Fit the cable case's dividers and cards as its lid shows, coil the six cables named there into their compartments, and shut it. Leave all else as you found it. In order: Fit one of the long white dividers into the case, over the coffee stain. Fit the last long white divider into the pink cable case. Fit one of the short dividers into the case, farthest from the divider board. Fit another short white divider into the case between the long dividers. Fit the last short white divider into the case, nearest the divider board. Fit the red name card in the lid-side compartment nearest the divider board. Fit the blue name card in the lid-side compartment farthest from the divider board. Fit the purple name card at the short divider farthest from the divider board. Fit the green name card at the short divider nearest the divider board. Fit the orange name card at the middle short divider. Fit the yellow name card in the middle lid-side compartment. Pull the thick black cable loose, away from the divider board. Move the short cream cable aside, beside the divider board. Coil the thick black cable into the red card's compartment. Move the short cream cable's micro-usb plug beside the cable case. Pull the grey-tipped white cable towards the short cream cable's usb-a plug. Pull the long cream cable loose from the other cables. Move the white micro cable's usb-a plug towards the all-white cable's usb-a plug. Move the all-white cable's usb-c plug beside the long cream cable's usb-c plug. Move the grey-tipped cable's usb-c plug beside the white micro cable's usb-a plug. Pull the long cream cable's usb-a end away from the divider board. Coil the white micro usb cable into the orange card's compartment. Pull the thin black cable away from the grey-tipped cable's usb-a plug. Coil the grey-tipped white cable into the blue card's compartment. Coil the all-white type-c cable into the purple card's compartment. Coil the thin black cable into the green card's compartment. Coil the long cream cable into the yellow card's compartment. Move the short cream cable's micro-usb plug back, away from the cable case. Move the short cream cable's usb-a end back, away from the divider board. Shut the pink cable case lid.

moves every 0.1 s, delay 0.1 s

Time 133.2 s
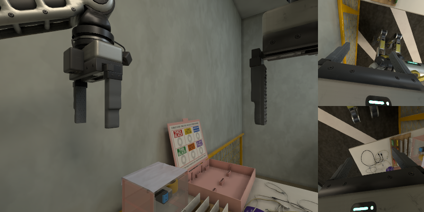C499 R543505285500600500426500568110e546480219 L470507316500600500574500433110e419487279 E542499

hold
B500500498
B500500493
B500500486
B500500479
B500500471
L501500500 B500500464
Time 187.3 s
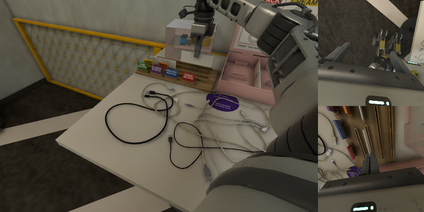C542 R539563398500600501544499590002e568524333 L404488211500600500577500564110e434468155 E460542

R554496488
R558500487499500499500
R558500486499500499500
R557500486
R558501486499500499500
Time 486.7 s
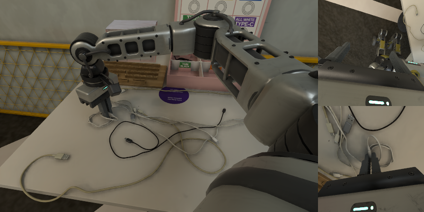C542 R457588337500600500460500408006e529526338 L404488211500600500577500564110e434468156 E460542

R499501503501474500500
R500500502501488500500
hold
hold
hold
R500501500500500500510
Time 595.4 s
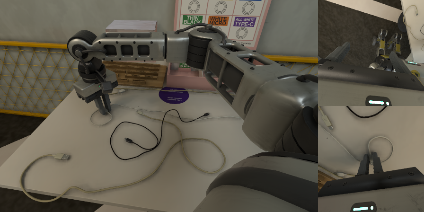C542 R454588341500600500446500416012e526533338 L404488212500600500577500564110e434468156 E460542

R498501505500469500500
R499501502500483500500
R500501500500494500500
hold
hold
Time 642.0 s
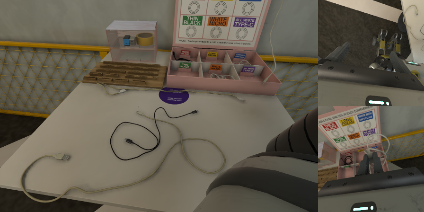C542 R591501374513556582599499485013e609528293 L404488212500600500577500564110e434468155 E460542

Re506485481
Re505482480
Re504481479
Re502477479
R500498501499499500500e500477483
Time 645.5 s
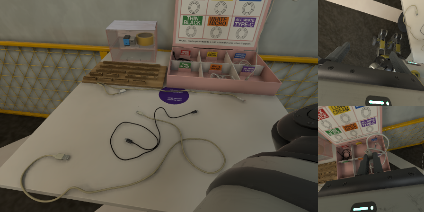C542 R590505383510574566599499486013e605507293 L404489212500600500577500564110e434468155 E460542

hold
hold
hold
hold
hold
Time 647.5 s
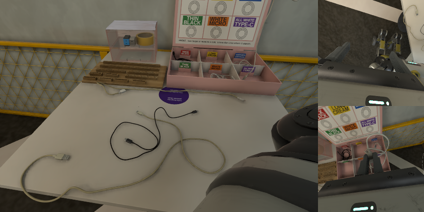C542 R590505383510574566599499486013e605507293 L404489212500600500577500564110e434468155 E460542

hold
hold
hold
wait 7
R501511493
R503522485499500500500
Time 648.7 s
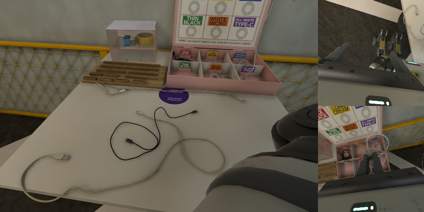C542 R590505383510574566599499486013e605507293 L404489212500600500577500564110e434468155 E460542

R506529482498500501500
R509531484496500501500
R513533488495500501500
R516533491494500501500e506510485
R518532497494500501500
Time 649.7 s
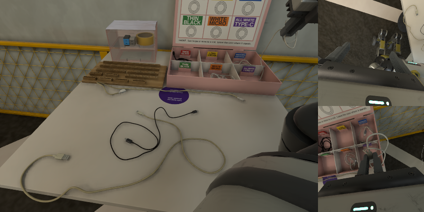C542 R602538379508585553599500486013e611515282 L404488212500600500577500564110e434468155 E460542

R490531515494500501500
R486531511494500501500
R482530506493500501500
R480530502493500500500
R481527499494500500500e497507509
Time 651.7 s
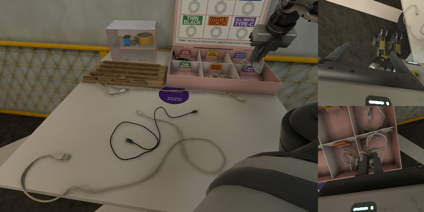C542 R590562384505593537599500486013e607519295 L404488212500600500577500564110e434468156 E460542

hold
R500502489499500500500
R500506479498500500500
R499514476496500500500
R497522480494500501500
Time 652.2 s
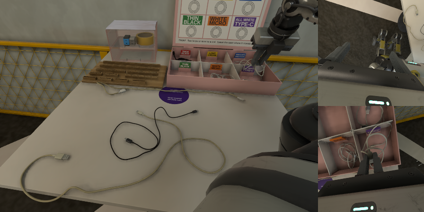C542 R590564379506593535599499486013e608517292 L404488212500600500577500564110e434468156 E460542

R497529488492500502500
R496530496491500502500
R496528501492499501500
R498524503494499500500
R499520503495500500500
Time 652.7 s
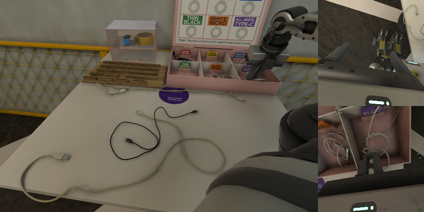C542 R588578375503598522599500487013e608518293 L404488212500600500577500564110e434468155 E460542

R499516504496500501500
R499509503
hold
hold
hold
hold
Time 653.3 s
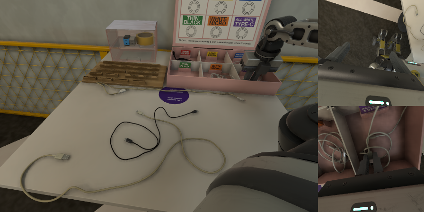C542 R588584376502598518599500487013e606519298 L404488212500600500577500564110e434468155 E460542

hold
hold
hold
hold
hold
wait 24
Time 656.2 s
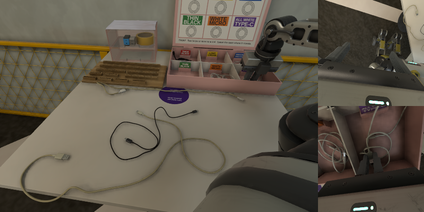C542 R588584376502598518599500487013e606519298 L404488212500600500577500564110e434468156 E460542

hold
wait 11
R502498499499490498500
R504496497498479496500
R506495495497469495500
R507494495496463495500e501502499
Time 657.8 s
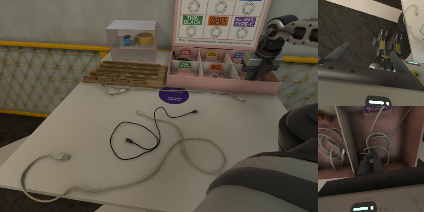C542 R588583375503599516600497502013e606519297 L404488212500600500577500564110e434468155 E460542

R508495496495460495500e501505499
R509498498495460496500
R511500498495460496500
R511501499495460497500
R509505504495461498500
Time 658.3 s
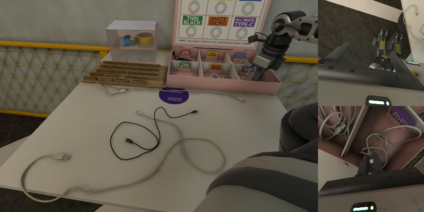C542 R593581374501600509574493566013e606520298 L404488212500600500577500564110e434468155 E460542

R507509509494464499500
R505509510495471499500
R504507508496479499500
R502503504498489499500
hold
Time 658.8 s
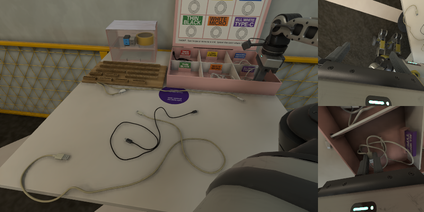C542 R597585377500600500526500597013e602523305 L404488212500600500577500564110e434468155 E460542

R500500500
hold
hold
hold
R500500500500500500511
hold
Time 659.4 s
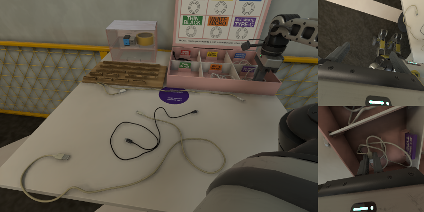C542 R597585377501600500523500597019e602524306 L404488212500600500577500564110e434468155 E460542

hold
hold
hold
hold
R500497500
R500489500
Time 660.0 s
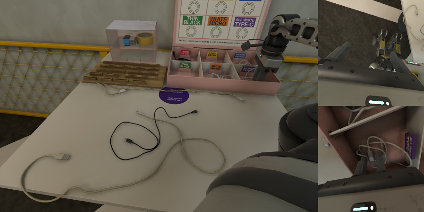C542 R597585377501600500523500597024e602524306 L404488212500600500577500564110e434468155 E460542

R500480500501500501500
R499474500502502501500
R498472499503506500500
R496469498505512500500e505498493
R496469497506516500500e506499490
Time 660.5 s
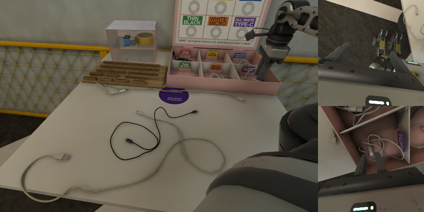C542 R596575377500600502527498596024e603523304 L404488212500600500577500564110e434468155 E460542

R496475497505515500500
R497483498504511500500
R498492499
hold
hold
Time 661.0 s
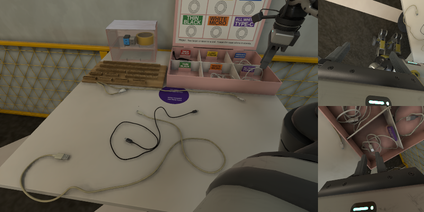C542 R594563376501599510547490588024e605521300 L404488212500600500577500564110e434468156 E460542

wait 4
R499501501
hold
R500500500
hold
R498499496
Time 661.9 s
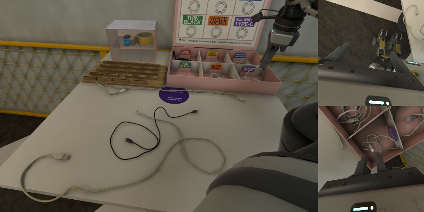C542 R594563376501599510546490588024e605521300 L404488212500600500577500564110e434468156 E460542

R490497485
R481494472500498500500
R469492460500493499500
R458493456499484499500e509496477
R448497461498470498500e504501490
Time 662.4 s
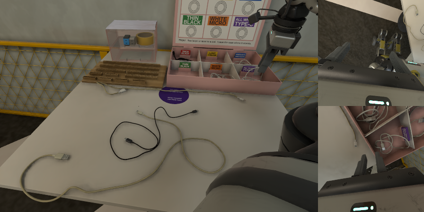C542 R584561363502599511540489591024e608519292 L404488212500600500577500564110e434468156 E460542

R443501469498459497500e499504504
R440504474498453497500e495506515
R439504475498451497500
R439504475498451497500
R440504475497451496500
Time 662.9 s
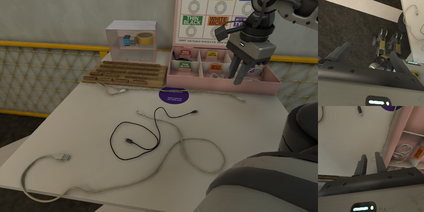C542 R554562347500600508464492593024e608521295 L404488212500600500577500564110e434468155 E460542

R440504475497451496500
R440504475498451497500
R440504475498452498500
R440505475498452499500
R440505475498452499500e445517543
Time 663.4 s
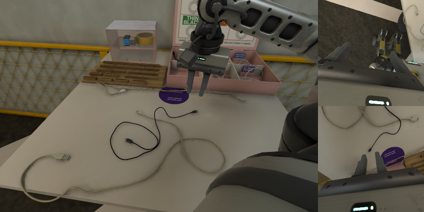C542 R522564334501600505404499529024e592528317 L404488211500600500577500564110e434468155 E460542

R440504476499452499500e440514538
R440503476499452499500e437501531
R440504475498451499500e437490524
R440504474498451500500e439486518
R444508476498455500500e442489512
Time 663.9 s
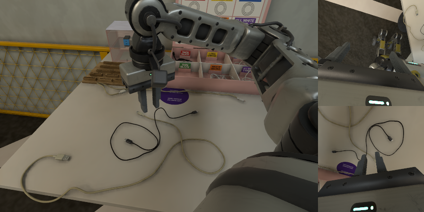C542 R490567321500600502418501443024e561532336 L404489212500600500577500564110e434468155 E460542

R456518482499465500500e455497505
R471528488499477500500e473507502
R487532495499489500500
R496525499
R500513500500500501500
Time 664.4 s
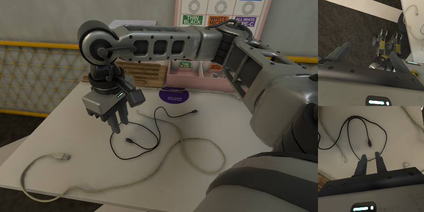C542 R473577314501600500452500412024e540531339 L404488211500600500577500564110e434468156 E460542

R501504500
hold
R500500500
R501502499
R505507496500498500500
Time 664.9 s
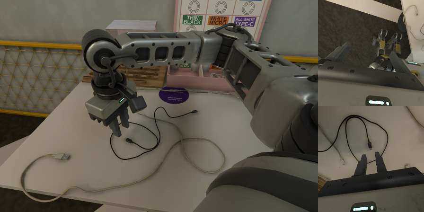C542 R473580314500600500452500412024e541533339 L404488212500600500577500564110e434468156 E460542

R510512494500497500500
R510514494500496500500
R508514495500497500500
R505513497
R502510499
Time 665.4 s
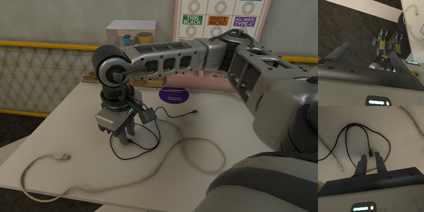C542 R478586311500600500456500410024e544536339 L404488212500600500577500564110e434468156 E460542

R500505500
R500502500500500500476
R500500500
hold
hold
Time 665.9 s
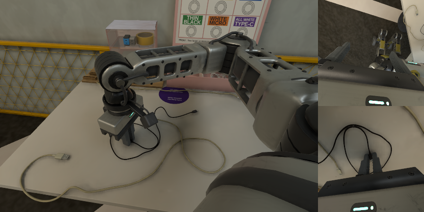C542 R478588311500600500456500410010e545537338 L404488212500600500577500564110e434468156 E460542

R500495500
R500482500
R500468501501499501500
R502456505506499504500
R505448508510499508500
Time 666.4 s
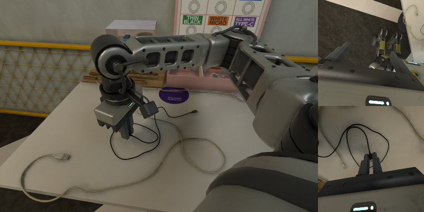C542 R478579312498600502457501410010e545534339 L404488212500600500577500564110e434468156 E460542

R507442511513499511500
R507438513515500512500
R506437513514502514500e520471495
R506437513513503515500
R505436513511504517500
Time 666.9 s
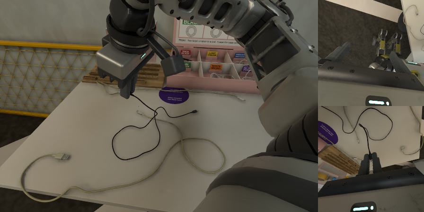C542 R481547318477594526455513412010e552520337 L404488212500600500577500564110e434468156 E460542

R504436513510505518500
R504436514508507519500
R504435513508507519500
R505435513508507519500e516479489
R506435513507506519500e517480488
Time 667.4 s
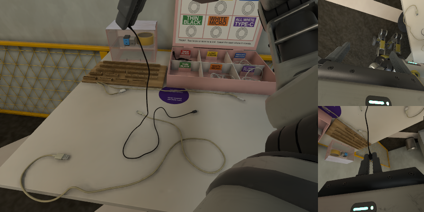C542 R484512325452576544441510420010e561511334 L404488212500600500577500564110e434468155 E460542

R508435513506506521500e514487491
R510435513505505522500e510493494
R512436513504504522500e509494494
R514436512502502523500
R516436512501501524500
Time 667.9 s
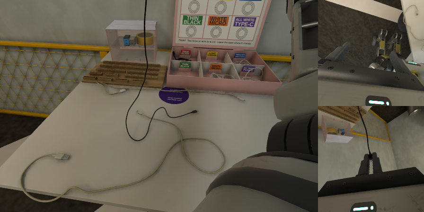C542 R489478332432549555434492426010e567504329 L404488211500600500577500564110e434468155 E460542

R519436512500501525500
R520436512498501526500
R520437511495500527500
R521438509488497530500
R521440507479493533500
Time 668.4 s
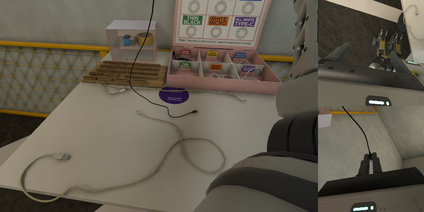C542 R499444338417516554445458428010e569501327 L404488212500600500577500564110e434468156 E460542

R522443506470489535500
R521449504464486536500e496492498
R520455502460483535500e497494499
R520458502458481534500e496496500
R520460502457480534500
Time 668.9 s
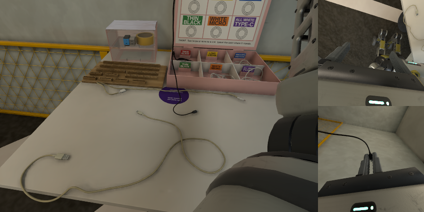C542 R511416340407485533503406467010e566497326 L404488212500600500577500564110e434468155 E460542

R521460503457480534500
R522460504458481534500
R522461504458481534500
R523461505458481534500
R525463505458479533500
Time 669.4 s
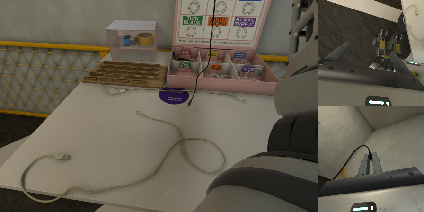C542 R523395342417450526556433548010e564495326 L404489212500600500577500564110e434468155 E460542

R528468504459477533500
R532474503461475534500
R536480502464473535500
R539485500467471535500
R543491498469469536500
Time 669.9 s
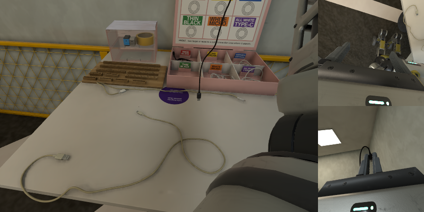C542 R539381344441428538537518591010e564492324 L404489212500600500577500564110e434468155 E460542

R546497497471468538500
R549501497473467539500
R549503497474466540500
R550505497475466540500
R549506497475466540500
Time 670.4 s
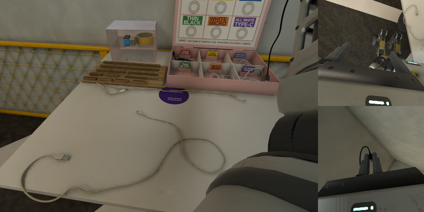C542 R565380342470419551456559567010e567495325 L404489212500600500577500564110e434468155 E460542

R549506497475466540500
R544506498476469537500
R535505498481475529500
R523504499487483520500
R511502500493492510500
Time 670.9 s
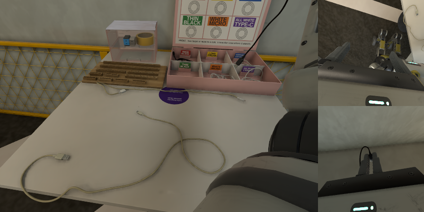C542 R587383341486430571404528509010e566486320 L404489212500600500577500564110e434468155 E460542

hold
R500500500500500501500
hold
hold
hold
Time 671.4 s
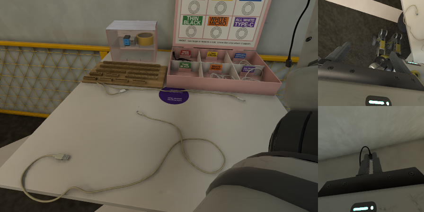C542 R589384340488432573403522504010e566484318 L404489212500600500577500564110e434468155 E460542

hold
hold
hold
hold
hold
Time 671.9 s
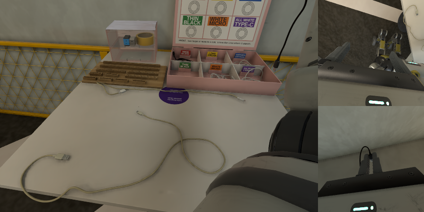C542 R589384340487432573403522504010e566484318 L404489212500600500577500564110e434468155 E460542

hold
hold
hold
hold
hold
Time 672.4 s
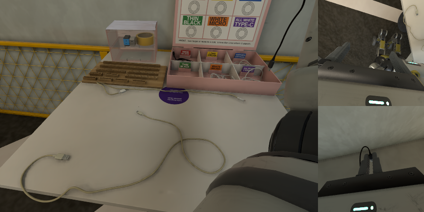C542 R589384340487432573403522504010e566484318 L404489212500600500577500564110e434468155 E460542

hold
hold
hold
hold
hold
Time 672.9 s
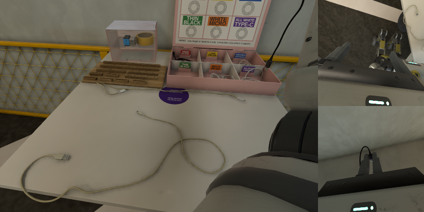C542 R589384340487432573403522504010e566484318 L404489212500600500577500564110e434468155 E460542

hold
hold
hold
R488512502497502493500
R476526504493505485500
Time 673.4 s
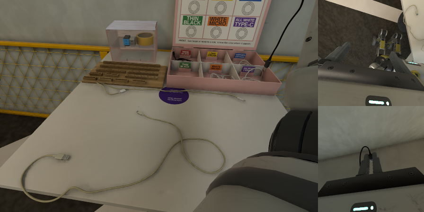C542 R588384340487433573403523504010e566484318 L404489212500600500577500564110e434468155 E460542

R464540507490509477500
R456550507488511472500
R451555508487511470500e510525510
R450556508486511470500e509522507
R450555507488509470500e507519506
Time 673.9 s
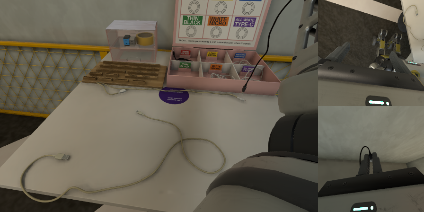C542 R567408344476457587425565511010e569495324 L404488211500600500577500564110e434468155 E460542

R449553506490506470500e510518504
R448552505492502472500e512518502
R447552504493498473500e508516502
R446550504495495474500
R445549503496493475500
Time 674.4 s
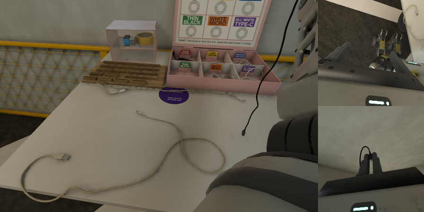C542 R539436347467486593468595503010e574506326 L404488211500600500577500564110e434468155 E460542

R445549503496492476500
R445549502496492476500
R445549502495491477500
R445549501493491478500
R445549500491490479500e483500508
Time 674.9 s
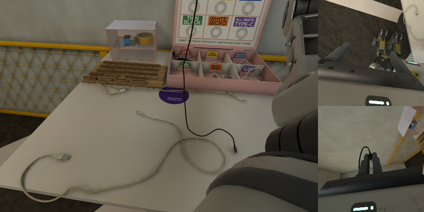C542 R510462348453511588512599494010e571512330 L404488212500600500577500564110e434468155 E460542

R446550499490490480500e485496505
R447550498488490482500
R446549498486489483500e472497508
R446549498486489483500e470496507
R447549497486490483500e466498507
